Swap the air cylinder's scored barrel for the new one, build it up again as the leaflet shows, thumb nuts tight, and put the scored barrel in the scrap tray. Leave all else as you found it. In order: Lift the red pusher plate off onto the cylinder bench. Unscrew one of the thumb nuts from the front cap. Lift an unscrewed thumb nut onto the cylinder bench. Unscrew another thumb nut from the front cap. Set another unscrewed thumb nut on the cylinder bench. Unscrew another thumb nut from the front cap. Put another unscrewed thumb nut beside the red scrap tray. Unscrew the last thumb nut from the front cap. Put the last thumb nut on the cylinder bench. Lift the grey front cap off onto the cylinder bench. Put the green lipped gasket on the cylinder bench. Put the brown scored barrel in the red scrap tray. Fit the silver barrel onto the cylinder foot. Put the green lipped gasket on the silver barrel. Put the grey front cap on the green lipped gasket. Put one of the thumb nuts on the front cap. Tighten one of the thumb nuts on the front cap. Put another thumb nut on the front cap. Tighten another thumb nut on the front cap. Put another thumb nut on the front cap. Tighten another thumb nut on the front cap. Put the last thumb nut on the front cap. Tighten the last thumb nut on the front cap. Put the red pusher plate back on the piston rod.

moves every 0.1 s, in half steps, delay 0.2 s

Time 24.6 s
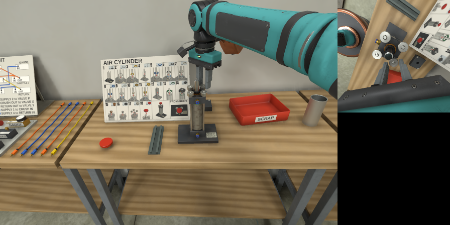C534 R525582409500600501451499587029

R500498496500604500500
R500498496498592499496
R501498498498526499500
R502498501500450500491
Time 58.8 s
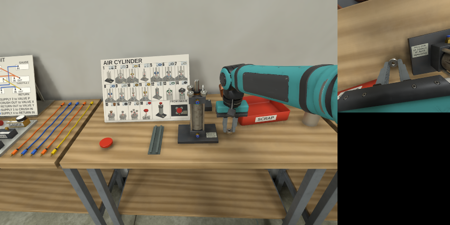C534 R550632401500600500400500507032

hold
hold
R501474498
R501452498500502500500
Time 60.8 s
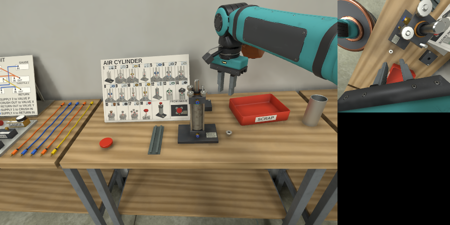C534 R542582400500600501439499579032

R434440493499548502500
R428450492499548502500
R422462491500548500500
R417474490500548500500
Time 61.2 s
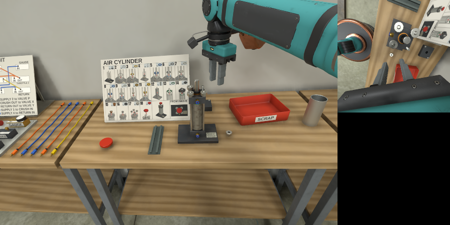C534 R532572400500600500462500593032

R416488492500546500500
R420498490499544502500
R433504491499536502500
R449506493499528502500
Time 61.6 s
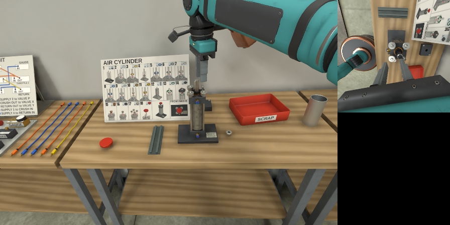C534 R518569399501600501488499599032

R470504496
R486502496499508502500
hold
hold
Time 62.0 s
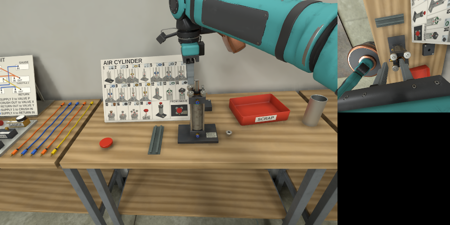C534 R511571398500600500500500600032

R501498498
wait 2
R501514498
R501532498
R501548498
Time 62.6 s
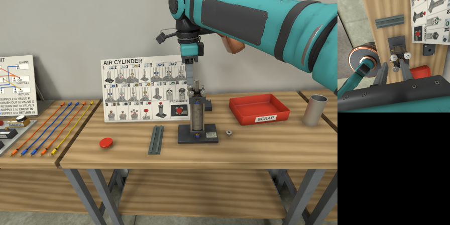C534 R511571398500600500501500600032

R501554498
R501550498
R501540498
R501524498
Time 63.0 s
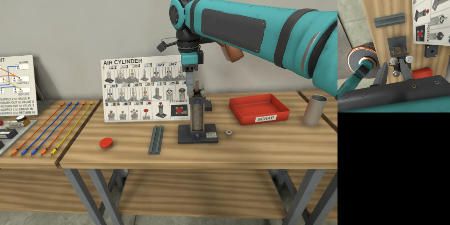C534 R511579398500600500501500600032

hold
hold
R503500499500500500468
hold
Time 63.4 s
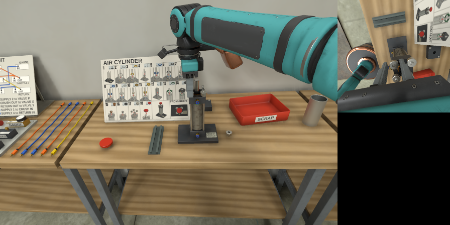C534 R511583398500600500501500600032

hold
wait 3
R502498497501460498500
R502498497501420498500
R502498497502388501500
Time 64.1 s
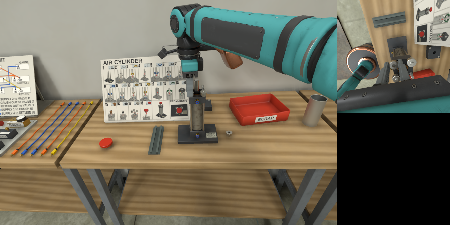C534 R511583398500600500500500600024

R502498497502376501500
R503498495502374501500
R503498495502372501500
R505498496502372501500
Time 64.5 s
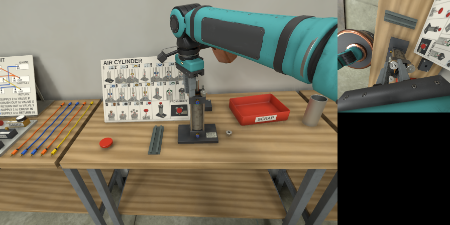C534 R511583398500600500445500583022

R505498496502378501500
R504498498500412500500
R502498497500450500500
hold
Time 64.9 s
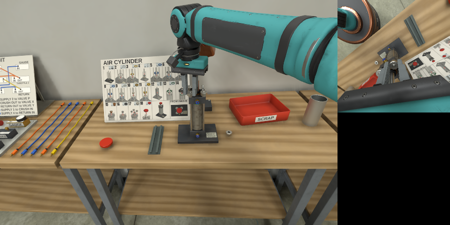C534 R512583398500600500404500528022

hold
hold
hold
R502498497500500500510
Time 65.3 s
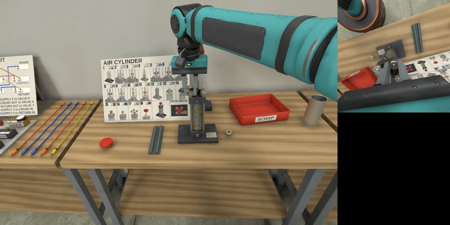C534 R512583398500600500401500514022

R502498497500500500506
hold
hold
R502498501500516500500
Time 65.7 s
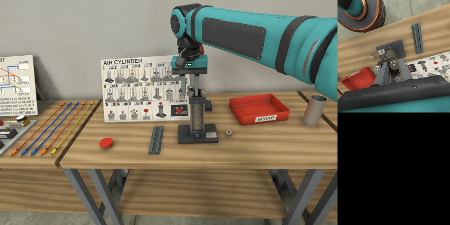C534 R512583397500600500401500514028

R502498501502542501500
R502498501502568501500
R502498501500582500500
R502498501500592500500
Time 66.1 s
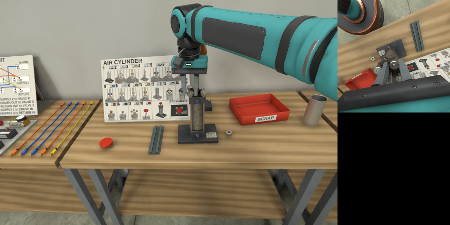C534 R512583398500600500405500531028

R502498501500604500500
R500498500500612500500
R501498498500614500500
R501498498500594500500
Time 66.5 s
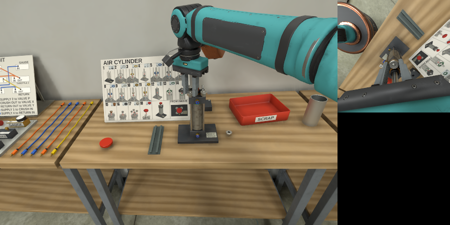C534 R512583398500600500436500577028

R501498498500560500500
hold
hold
R501498498500502500472
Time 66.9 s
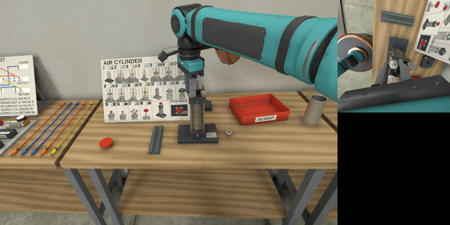C534 R512583398500600501472499596028

hold
hold
hold
hold
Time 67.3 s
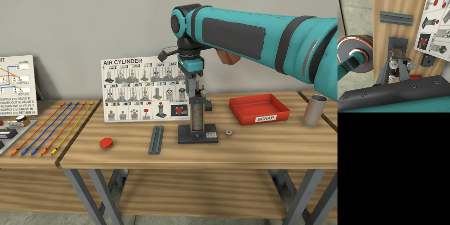C534 R512583398500600501473500596024

hold
R501498498500476500500
R501498498500450500500
R501498498500430500500
R501498498500424500500
R501498498500424500500
R501498498500424500500
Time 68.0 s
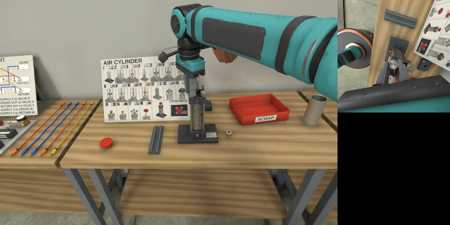C534 R512583398500600500449500586024

R501498498500422500500
R501498498500426500500
R501498498500446500500
hold
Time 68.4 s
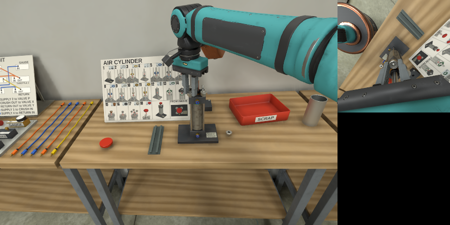C534 R512583398500600500418500557024

hold
hold
hold
hold
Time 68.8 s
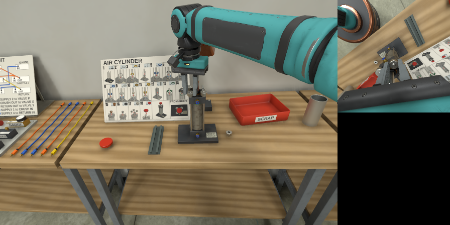C534 R512583398500600500409500541024

R500496496500500500510
R500494493500506500505
R498494492500532500500
R499494495500564500500
R499494497500590500500
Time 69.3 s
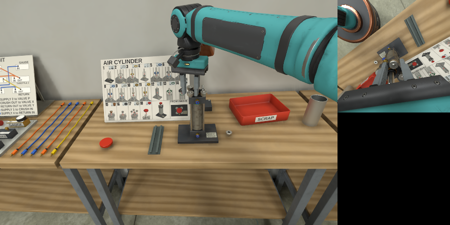C534 R512582398500600500410500543029

R498496499500602500500
R499496502500604500500
R499496502500604500500
R499496502500606500500
